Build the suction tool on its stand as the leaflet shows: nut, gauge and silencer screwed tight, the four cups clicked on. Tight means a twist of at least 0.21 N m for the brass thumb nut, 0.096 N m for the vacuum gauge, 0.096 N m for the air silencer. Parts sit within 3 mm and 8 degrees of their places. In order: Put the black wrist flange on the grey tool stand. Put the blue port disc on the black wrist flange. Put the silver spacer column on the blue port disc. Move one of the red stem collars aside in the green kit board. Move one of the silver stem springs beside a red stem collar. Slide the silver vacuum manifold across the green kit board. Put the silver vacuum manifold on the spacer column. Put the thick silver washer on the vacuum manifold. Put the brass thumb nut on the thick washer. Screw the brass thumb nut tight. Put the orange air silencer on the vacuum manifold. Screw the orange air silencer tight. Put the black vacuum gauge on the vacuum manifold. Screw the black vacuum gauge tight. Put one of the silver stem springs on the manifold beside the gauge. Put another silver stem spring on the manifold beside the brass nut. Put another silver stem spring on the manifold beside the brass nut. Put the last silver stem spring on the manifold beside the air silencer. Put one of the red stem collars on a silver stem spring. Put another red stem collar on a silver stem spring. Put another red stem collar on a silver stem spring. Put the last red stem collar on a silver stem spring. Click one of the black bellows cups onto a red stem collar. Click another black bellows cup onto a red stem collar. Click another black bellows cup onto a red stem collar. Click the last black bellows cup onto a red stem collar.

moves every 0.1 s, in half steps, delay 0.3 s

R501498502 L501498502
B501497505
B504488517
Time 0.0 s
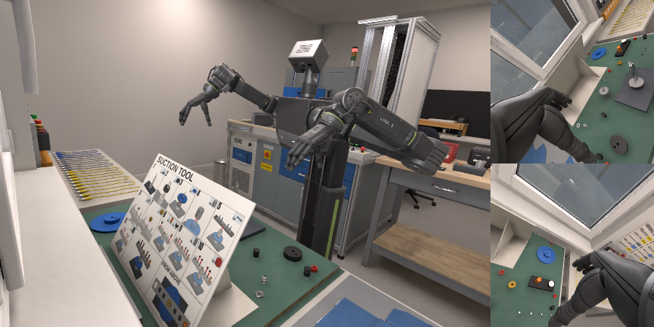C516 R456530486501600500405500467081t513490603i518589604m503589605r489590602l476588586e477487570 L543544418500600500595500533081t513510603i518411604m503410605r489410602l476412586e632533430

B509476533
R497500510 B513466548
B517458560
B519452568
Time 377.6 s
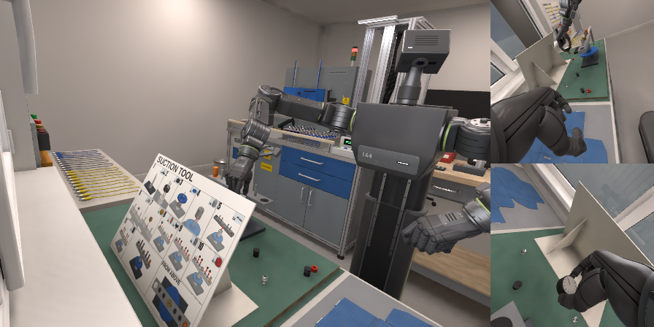C516 R501572421501600500453500412016t514519604i514557605m506538553r491536547l482536543e522504513 L599572369505596526597501478017t514481590i514440592m505463562r492466555l482467550e693528358

hold
R519478515500486500500
R538460527499472502500
R556452538499462502500
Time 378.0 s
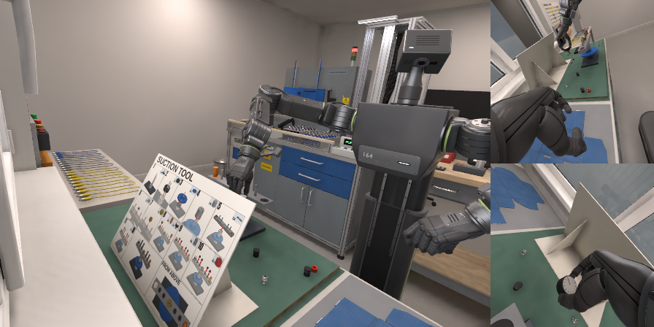C516 R501572421501600500453500412016t514519604i514557605m506538553r491536547l482536543e522504513 L600572368505596526598501478017t514481590i514440592m505463562r492466555l482467550e693528358

R563462542499456502500
R564478545499454502500
R563492542499454502500
R555502540499458502500e507510541
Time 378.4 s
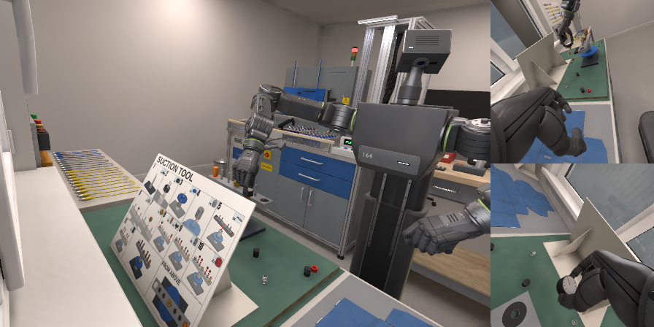C516 R507567425500600500466500406016t514519604i514557605m506538553r491536547l482536543e523503518 L600572368505596526597501478017t514481590i514440592m505463562r492466555l482467550e693528358

R547510534500464500500e506510533
R532516526500476500500e503508518
R519522515
R509518507500494500500
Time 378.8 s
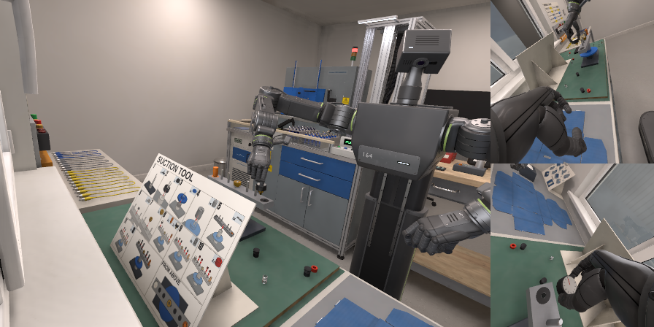C516 R516565431498600499490499400016t514519604i514557605m506538553r491536547l482536543e524504527 L600572368505596526598501478017t514481590i514440592m505463562r492466555l482467550e693528358

hold
hold
hold
hold
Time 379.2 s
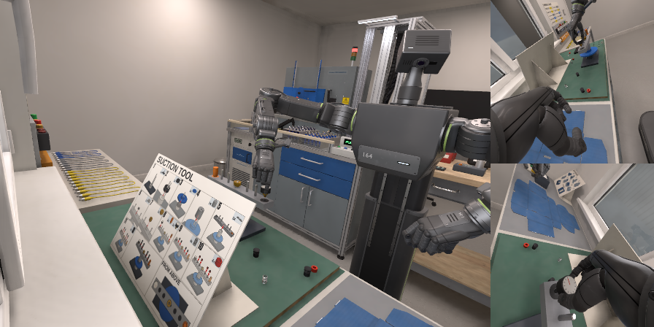C516 R519569433498600499499499400016t514519604i514557605m506538553r491536547l482536543e525506529 L600572368505596526598501478017t514481590i514440592m505463562r492466555l482467550e693528358

R501500502
R501504502
R501506502
R503508505
R503506503
R501506502
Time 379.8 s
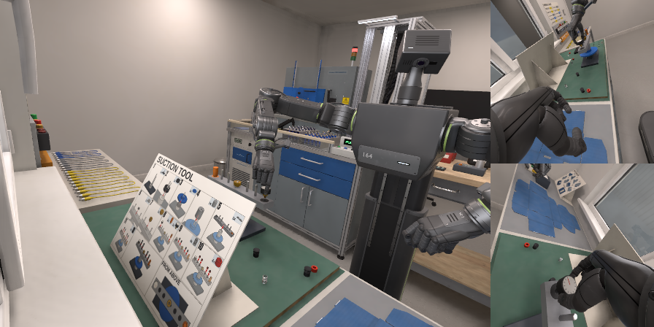C516 R519569433498600499499499400016t514519604i514557605m506538553r491536547l482536543e525506529 L600572368505596526597501478017t514481590i514440592m505463562r492466555l482467550e693528358

R501506502
R499506502
R501506502499500502500
hold
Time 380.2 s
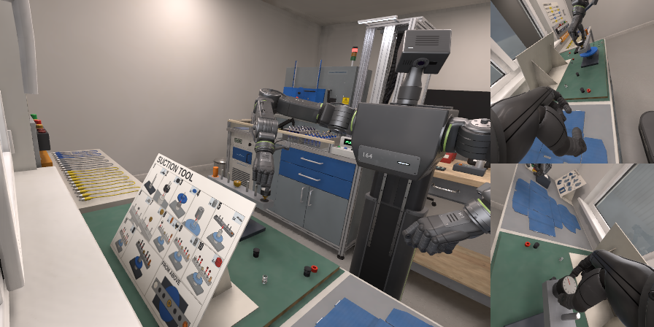C516 R519570434498600499499499400016t514519604i514557605m506538553r491536547l482536543e525506529 L600572368505596526598501478017t514481590i514440592m505463562r492466555l482467550e693528358

hold
R501502502i501484495
hold
hold
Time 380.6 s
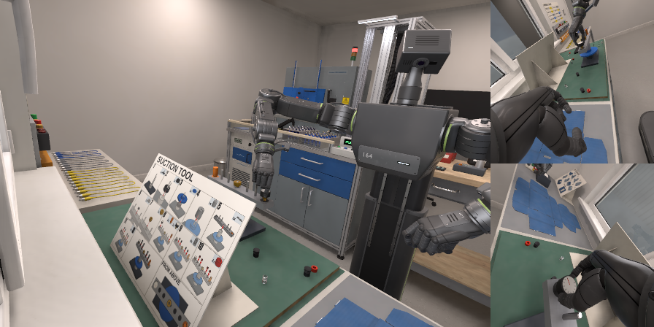C516 R519572434498600499499499400015t514520604i514556605m506538553r491536547l482536543e525507529 L600572368505596526598501478017t514481590i514440592m505463562r492466555l482467550e693528358

R501498502
hold
hold
R501500502
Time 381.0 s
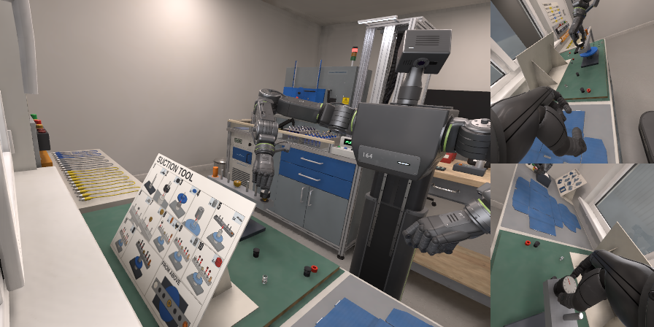C516 R519572434497600499499499400016t515519605i512557605m506538553r491536547l482536543e525507529 L600572368505596526598501478017t514481590i514440592m505463562r492466555l482467550e693528358

R501500502501500498500
R501500502502500494500
R501502502502520492500e498510499
R501502504502556494500t500515496e498520499
R501500504501592498500
R501500504500616500500
R499500502498628501500
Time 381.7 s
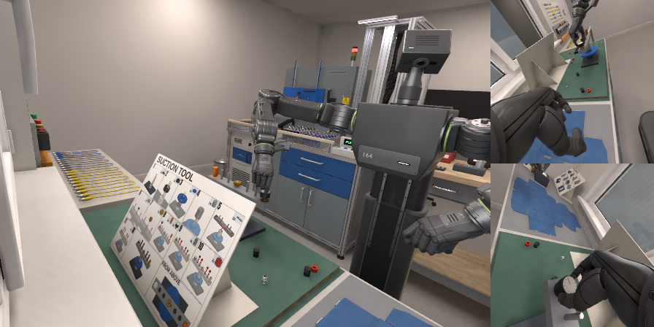C516 R519572434500600500494500400016t514519605i512557605m506538553r491536547l482536543e524507529 L600572368505596526598501478017t514481590i514440592m505463562r492466555l482467550e693528358

R499500502498632501500e485498425
R500498500498632501500e489470397
R502500501499632502500e498438371
R502498501501616504500e511418368
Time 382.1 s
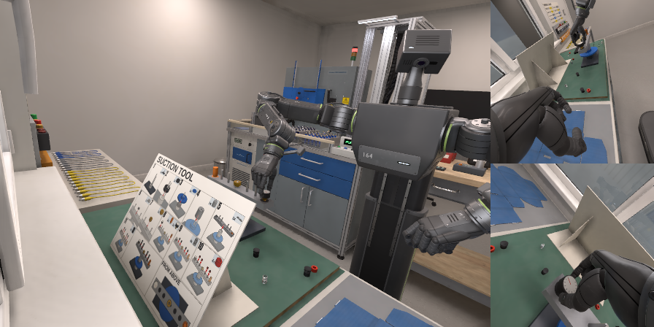C516 R520572434502600501444502417015t513520604i512558606m506538553r491536547l482536543e523510526 L600572368505596526598501478017t514481590i514440592m505463562r492466555l482467550e693528358

R500498500501580504500
R499498502
hold
hold
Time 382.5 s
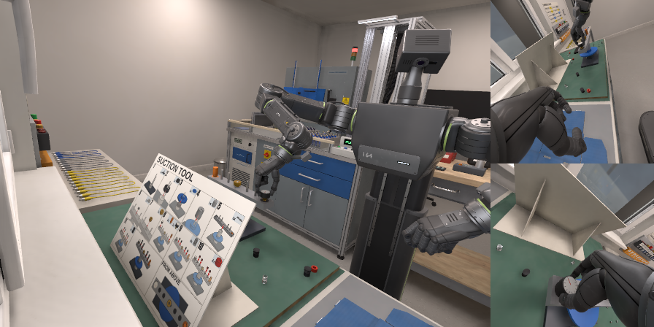C516 R520572434502600499403502475016t513520604i512558605m506538553r491536547l482536543e522502509 L600572368505596526597501478017t514481590i514440592m505463562r492466555l482467550e693528358

hold
hold
hold
Rt501509498i501490497
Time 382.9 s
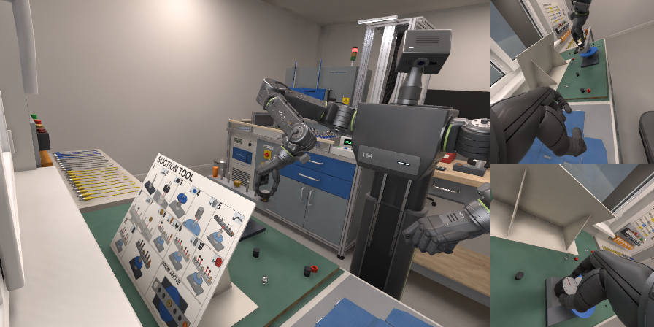C516 R520572434500600499400500493016t512519604i512557605m506538553r491536547l482536543e524498503 L600572368505596526597501478017t514481590i514440592m505463562r492466555l482467550e693528358

Rt500502500i500498500
Rt500499500i500501500
Rt500499500i500502500
Rt500498500i500502500
Rt500498500i500502500
Rt500495500i500506500m500499503r500500501l500499502
Rt500497500m500500505r501497503
Rt501499500r500498505l501498504
Rm499500505r500499503l500499502
Rm499499504r500500502
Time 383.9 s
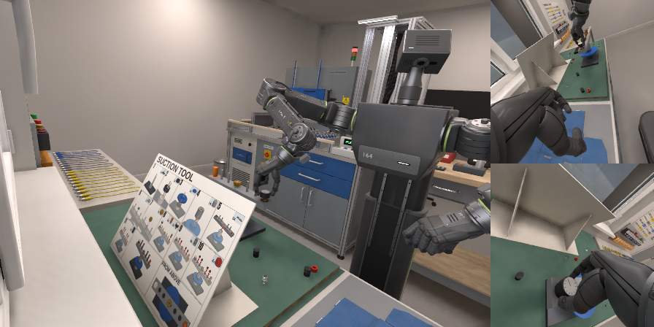C516 R520572434500600499400500493022t512515604i512561606m506538554r491536547l482535543e524498503 L600572368505596526598501478017t514481590i514440592m505463562r492466555l482467550e693528358

Rm500499504r500500502l500500501
R501498502500486500500e503486503
R501500502500448500500r500500502l500500501
R501498502500410500500r500500502l500500501
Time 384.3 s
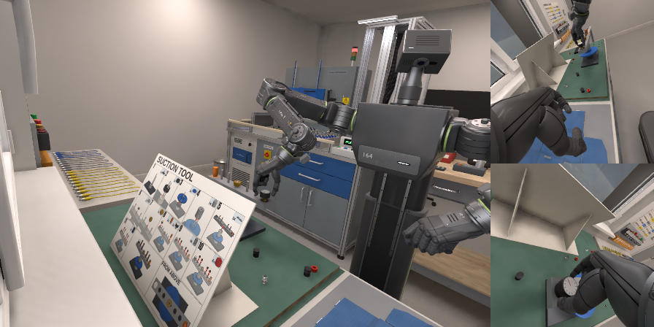C516 R520572434500600499400500493025t513514604i512565605m505537560r491534552l482534546e524498503 L600572368505596526598501478017t514481590i514440592m505463562r492466555l482467550e693528358

R501500502500384500500l500500501e493542614
R501498504498372499500l500500501e499556618
R498498506498370499500r500500501l500500501
R498498506498370501500e508538583
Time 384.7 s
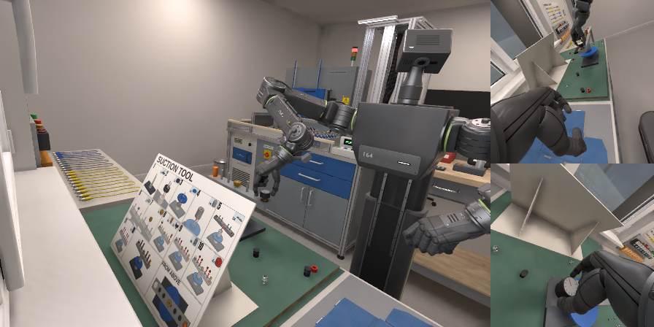C516 R520572434501600500404501471025t513514604i512565605m506537562r492534554l481534548e524497508 L600572368505596526597501478017t514481590i514440592m505463562r492466555l482467550e693528358

R499496502496374501500l501500501
R498496499496378501500l501499501e502524523
R496494499496380499500e496538507
R496496499494386498500
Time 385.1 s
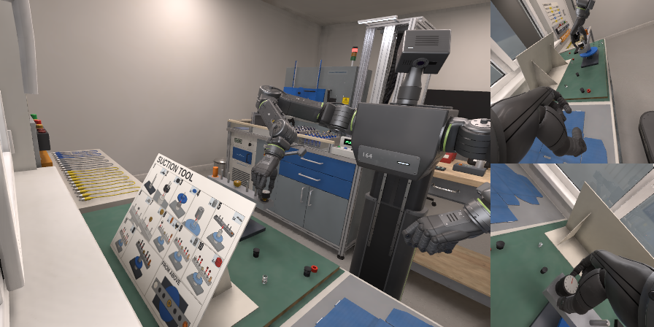C516 R520573434502600502447503415025t513514604i512565605m506537562r492534555l481534549e524504525 L600572369505596526598501478017t514481590i514440592m505463562r492466555l482467550e693528358

R500496500494416498500
R502496499494452498500
hold
hold
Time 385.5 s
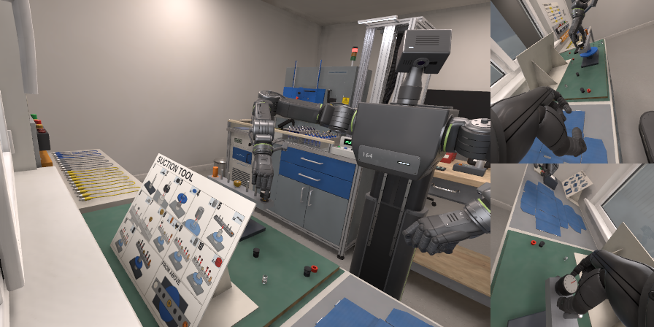C516 R519572434500600503504503400025t513514604i512565605m506537562r492533556l482533550e524510528 L600572368505596526598501478017t514481590i514440592m505463562r492466555l482467550e693528358

hold
hold
R501498502t500505500i501494500
R503498503
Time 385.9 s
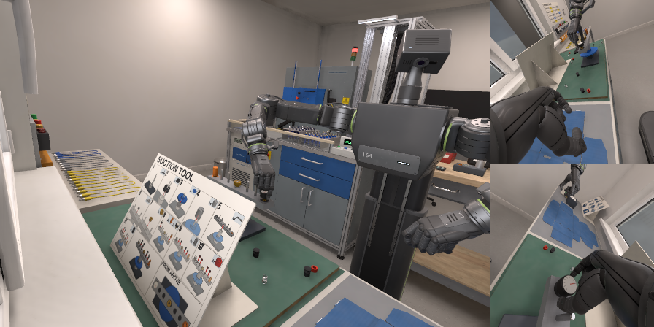C516 R519572434500600500533500406025t513514604i512565605m506537562r492533556l482533550e523512526 L600572368505596526597501478017t514481590i514440592m505463562r492466555l482467550e693528358

Rt500505500
R503498503500506500500t500504500i500497500
R503498503500538500500t500504500i500499500
R501498502502576501500t500502499i500496499e507468519
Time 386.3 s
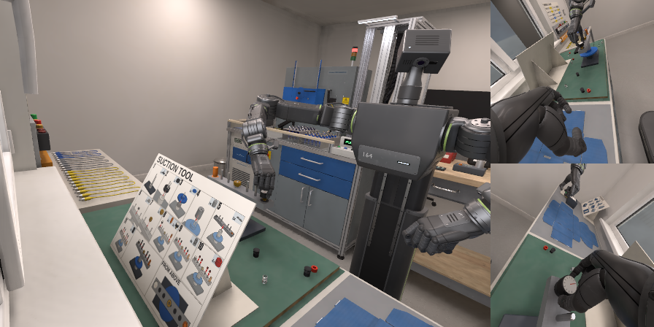C516 R520572434500600500533500406019t513518605i513561606m506537562r492533556l482533550e523512527 L600572368505596526598501478017t514481590i514440592m505463562r492466555l482467550e693528358

R503500503500606500500t501507499i501490498m500500499r500501498l500500499e506480514
R503498503500618500500t502512497i502484496m500500497r500500497l500500498
R504496501498624499500t502513497i502483496l501500498
R500496500498628501500i502482495m500500497r500500498l501500498
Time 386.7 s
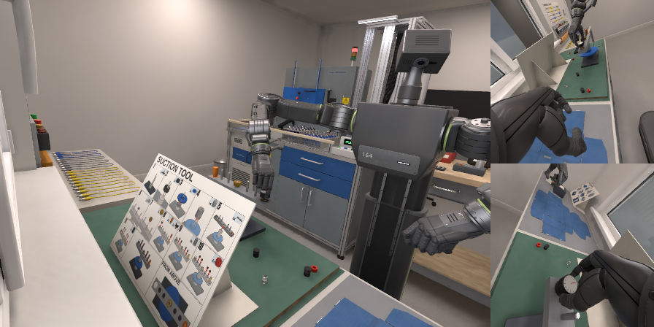C516 R519572434500600501516501401017t512520605i513561606m506537562r492533556l482533550e524511528 L600572368505596526597501478017t514481590i514440592m505463562r492466555l482467550e693528358

R500496500497630503500m500500497r500500498l501501498e486496436
R502496501497630503500i502483496r500500498l500500498e488480409
R502496499499630504500t501513497m500500497r500500498l500500498e493450382
R502496501499628502500r500500498l500500498e509418363
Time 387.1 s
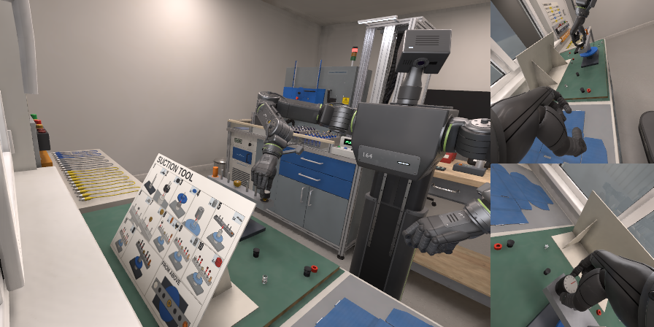C516 R520572434502600501443502418014t513521604i513560605m506537559r492534552l483533547e524509527 L600572368505596526598501478017t514481590i514440592m505463562r492466555l482467550e693528358

R502496501501598504500e513428385
R501496502501558504500m500500498r500500498l500501498
hold
R501496504502508501500
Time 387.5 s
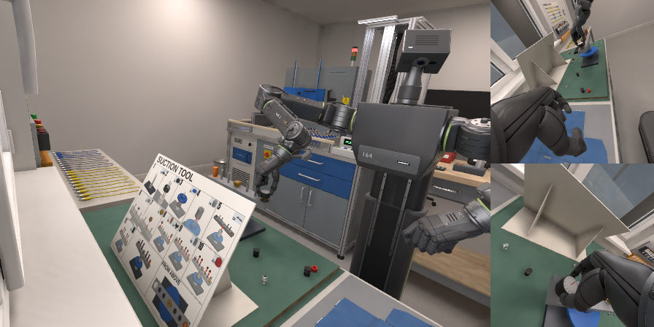C516 R520572434502600499403502476015t512521604i513559606m506537556r492534550l482533545e522503512 L600572368505596526597501478017t514481590i514440592m505463562r492466555l482467550e693528358

Rt504512497i501487496m500501499r500501499l500501499
Rt503508498i500491498m500501499
Rt502506499i500493499l500501500
Rm500500501r499502500
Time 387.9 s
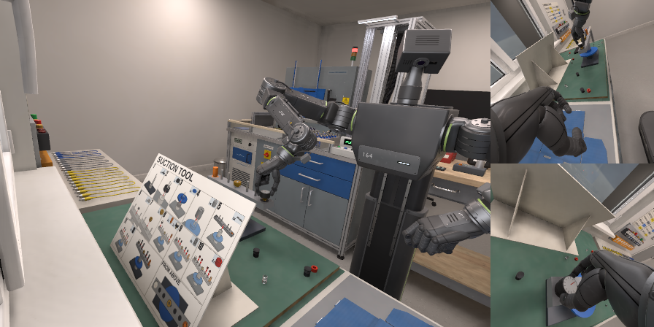C516 R520572434500600499400500493015t512520604i513559606m506537554r492533548l482534543e524498503 L600572368505596526597501478017t514481590i514440592m505463562r492466555l482467550e693528358

Rl500500501
Ri501493498r500501501
hold
hold
hold
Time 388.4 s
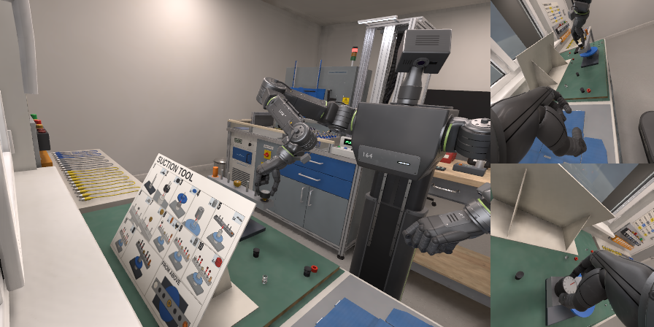C516 R520572434500600499400500493016t513520605i513559606m506538554r491536548l482535544e524498503 L600572368505596526598501478017t514481590i514440592m505463562r492466555l482467550e693528358

Rt501505499i501494499
Rt500502500i500497500
Rt500499500i500501500
Rt500499500
Rt500498500i500502500
Rt500498500i500502500
Rt500495500i500504500
Rm500499504r500500502l500499503
Rm500500505r500500503
Rm500500505r500498505l501499504
Rm500500504r500499504l501499503
Rm500499503r500500502
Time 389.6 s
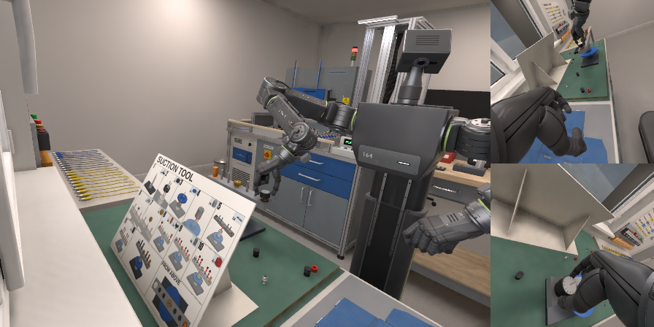C516 R520572434500600499400500493024t513515605i512564606m506537555r492536549l482535544e524498503 L600572368505596526598501478017t514481590i514440592m505463562r492466555l482467550e693528358

R499498502500498500500r500500502e503492497
R499498502500468500500l500500501e502486521
R501498502500428500500
R503500503500394500500m500500501l500500501e493528600
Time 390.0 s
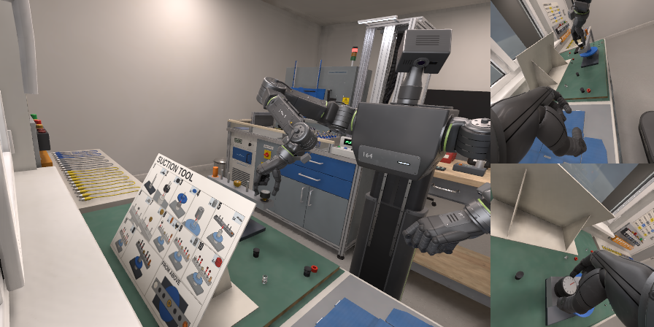C516 R520572434500600499400500493025t513513605i512565606m506537561r492534554l482533549e524498503 L600572368505596526597501478017t514481590i514440592m505463562r492466555l482467550e693528358

R503498505498376499500e494560619
R500498506498370499500
R498498506498370499500e506548597
R497498503498372499500
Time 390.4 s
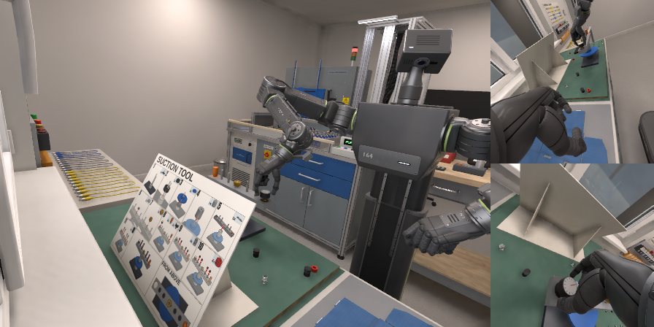C516 R520572434501600500407501463025t513513605i513565606m506536562r492534555l482533550e524497510 L600572368505596526597501478017t514481590i514440592m505463562r492466555l482467550e693528358

R498498501496378501500
R496494499494380500500e500530516
R496494499494380498500
R498494499494398498500
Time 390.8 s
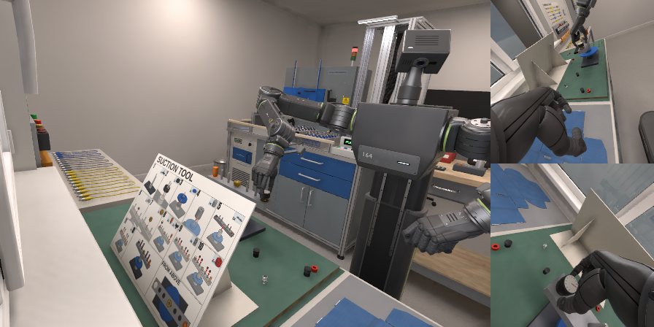C516 R520572435502600503455503411025t513513605i513565606m506536563r492534555l482533550e524505526 L600572369505596526598501478017t514481590i514440592m505463562r492466555l482467550e693528358

R502496499494434498500
R504496499
R504498501498490499500
hold
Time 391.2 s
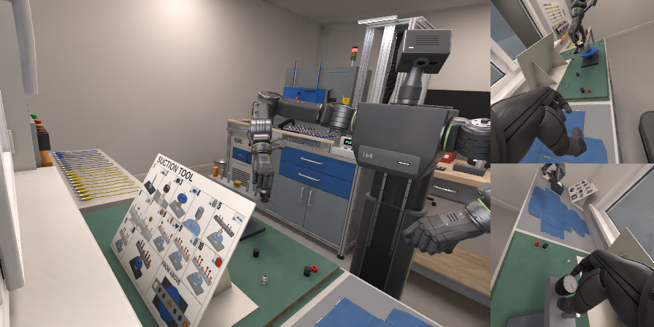C516 R519572434500600502520502402025t513513605i512565606m506536563r492534555l482533550e524510528 L600572368505596526598501478017t514481590i514440592m505463562r492466555l482467550e693528358

hold
hold
hold
hold
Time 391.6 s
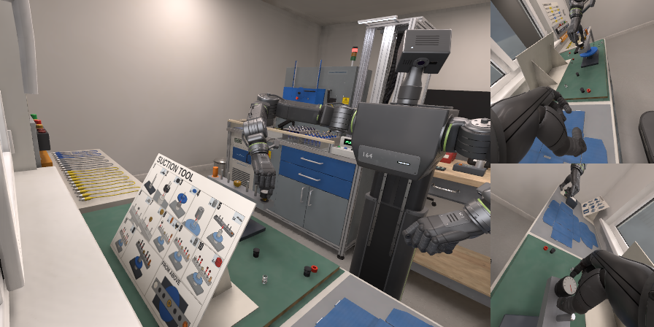C516 R520571434500600500533500406025t513513605i512565606m506536563r492534555l482533550e523511527 L600572368505596526597501478017t514481590i514440592m505463562r492466555l482467550e693528358

hold
R502500501
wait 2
R500500500t500506500i500494500
R500500500
Ri500494500
R502500501500506500500t500505500
